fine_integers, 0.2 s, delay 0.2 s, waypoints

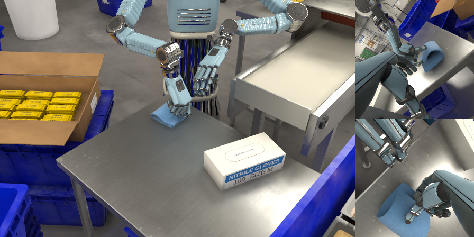R 524 -101 48, -41 -44 -80, 55 58 -60, 22, tips 17 57 128, 16 121 127, 7 69 82, -10 63 72, -20 60 63. L 427 34 93, 11 13 -98, -76 65 0, 108, tips 16 -23 126, 25 -155 128, 7 -155 127, -11 -156 122, -28 -156 103. Camera 1676 -138 881, -79 3 -61, 4 100 0
52419,-10121,4840,-10209,-25827,8714,2174,1679,5681,12803,1627,12079,12741,667,6931,8160,-959,6289,7168,-2049,6045,6261,42717,3425,9346,-12511,27045,1110,10800,1611,-2284,12634,2466,-15503,12760,676,-15508,12721,-1137,-15585,12245,-2791,-15576,10308

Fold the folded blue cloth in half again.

51523,-12303,5240,-10198,-25804,8698,1555,1579,5981,12703,1627,11580,12741,693,6902,8204,-972,6283,7161,-2035,6084,6280,42671,3385,9390,-12481,27082,1071,10800,1609,-2284,12634,2516,-15495,12682,633,-15487,12712,-1139,-15584,12245,-2793,-15575,10309
